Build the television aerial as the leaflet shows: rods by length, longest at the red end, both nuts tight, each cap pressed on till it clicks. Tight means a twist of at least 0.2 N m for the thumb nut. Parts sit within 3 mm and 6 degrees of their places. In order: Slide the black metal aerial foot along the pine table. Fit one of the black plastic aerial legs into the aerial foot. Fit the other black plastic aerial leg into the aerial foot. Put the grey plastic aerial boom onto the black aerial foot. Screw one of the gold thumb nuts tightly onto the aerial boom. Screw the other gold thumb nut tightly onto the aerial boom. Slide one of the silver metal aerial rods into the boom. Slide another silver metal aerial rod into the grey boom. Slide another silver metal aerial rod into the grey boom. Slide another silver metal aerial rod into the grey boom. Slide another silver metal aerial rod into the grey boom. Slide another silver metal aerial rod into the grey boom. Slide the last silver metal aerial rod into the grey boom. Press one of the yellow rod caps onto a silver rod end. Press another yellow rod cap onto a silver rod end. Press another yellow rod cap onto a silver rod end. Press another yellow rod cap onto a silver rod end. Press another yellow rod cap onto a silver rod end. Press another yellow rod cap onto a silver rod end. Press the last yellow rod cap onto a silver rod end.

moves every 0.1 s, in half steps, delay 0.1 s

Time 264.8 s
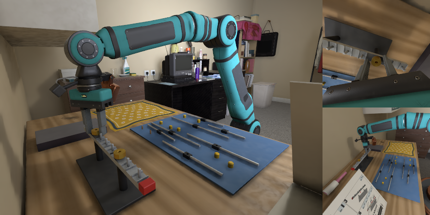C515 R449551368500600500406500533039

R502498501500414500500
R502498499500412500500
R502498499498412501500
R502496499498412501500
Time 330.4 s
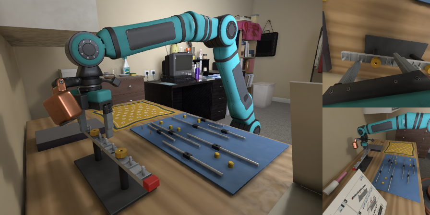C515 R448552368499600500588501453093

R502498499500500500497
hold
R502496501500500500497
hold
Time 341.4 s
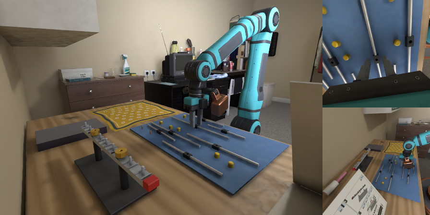C515 R534572427500600500578500562034

hold
hold
hold
R502498499498500501466
hold
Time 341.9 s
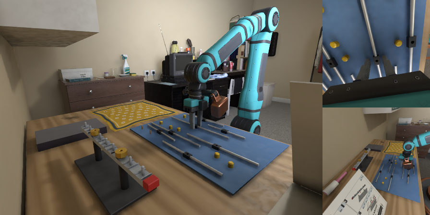C515 R534573427500600500579500562034

hold
hold
R501498502
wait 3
R502488501
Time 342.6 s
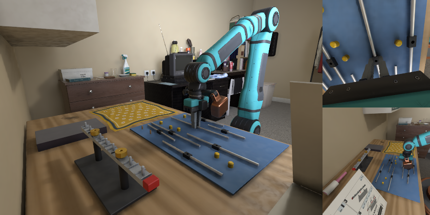C515 R534573427500600499579501562015

R502476501
R502448499
R500420500
R498390501
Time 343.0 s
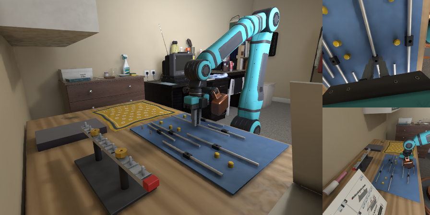C515 R534569427500600499578501562015

R496372499502502499500
R490366486502514499500
R483372467502528499500
R473400439500540500500
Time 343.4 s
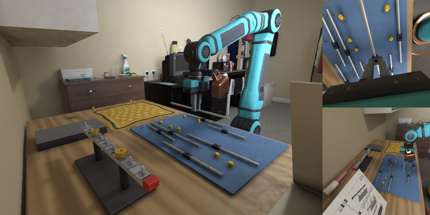C515 R533551426500600500580500560015

R463428417500548500500
R459460401500550500500
R459478395500552500500
R462490396498552501500
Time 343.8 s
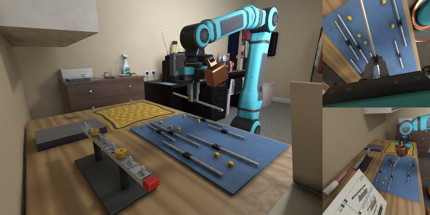C515 R528540414500600501592500539015

R465494400498552501500
R466496406498552501500
R467496408498552501500
R466496412498552501500
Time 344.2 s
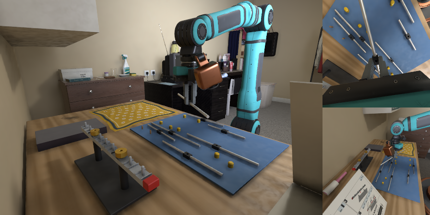C515 R522540399500600500599500513015

R468496411498552501500
R466496412500552500500
R466498412500552500500
R465498410500552500500
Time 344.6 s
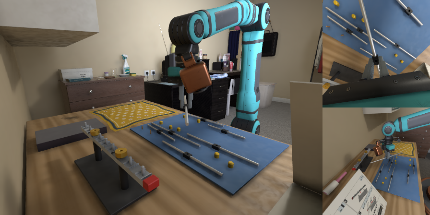C515 R517539386500600500599500485015

R462498407501552502500
R461496403499552502500
R458496399499552502500
R455494396498552501500
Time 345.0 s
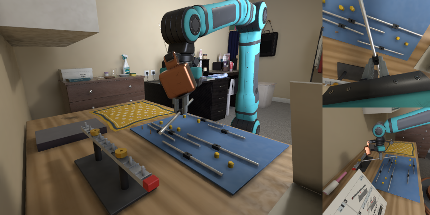C515 R511539371500600501591500459015

R451494395498554501500
R448494386500552500500
R446494378500550500500
R446494372500540500500
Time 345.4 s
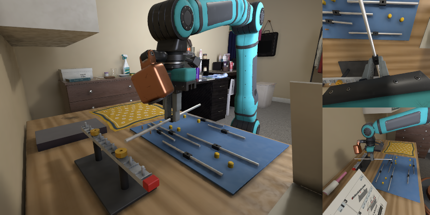C515 R503539355500600500577500436015

R445496368500528500500
R445496366
R448502369
R453518386
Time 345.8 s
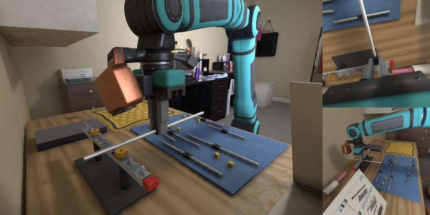C515 R495538335500600501566500425015

R461534409
R476542442
R487540468
R497526488
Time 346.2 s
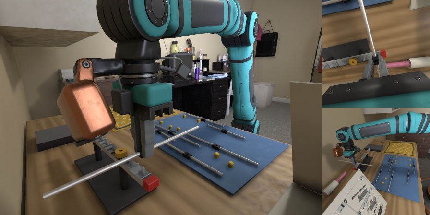C515 R489543322500600501566501425015

hold
hold
R501500502
hold
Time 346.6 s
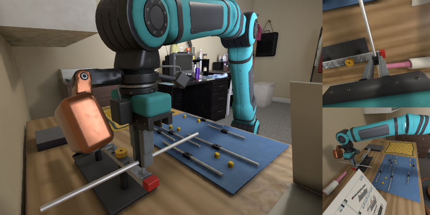C515 R488546321500600501566500425015

hold
R497500503498502501500
R493502504
R493502504
R494500502500502500500
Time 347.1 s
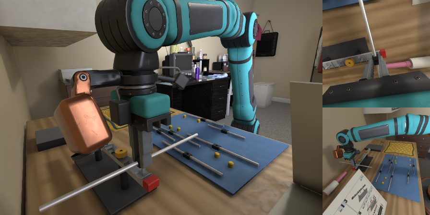C515 R488546321500600500566500424015

hold
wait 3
R503498503
hold
hold
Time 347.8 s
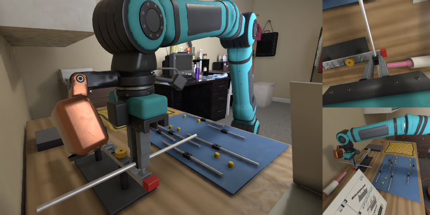C515 R487546321500600500565500424015

R502500501
hold
R500504500
R500506500
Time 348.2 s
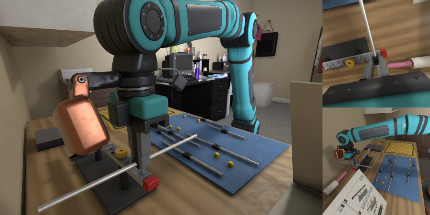C515 R487547321500600500565500424015

R501508502
R501506502
R501508502
R501510502
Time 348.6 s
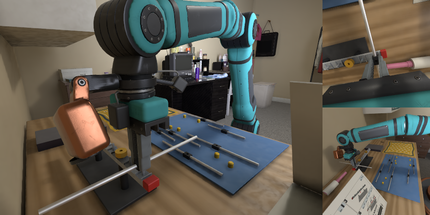C515 R487548321500600500565500424015

R501510502
R501506502
R501506504
R501508504
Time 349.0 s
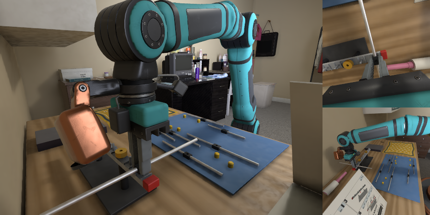C515 R487549321500600500565500424015

R499508504
R499508504
R499508502
R499508502
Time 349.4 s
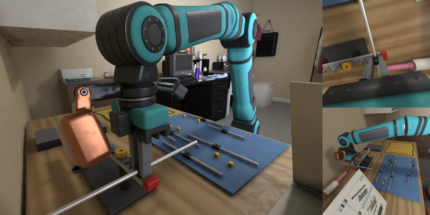C515 R487551321500600500565500424015

R499508504
R499508504
hold
R501498502
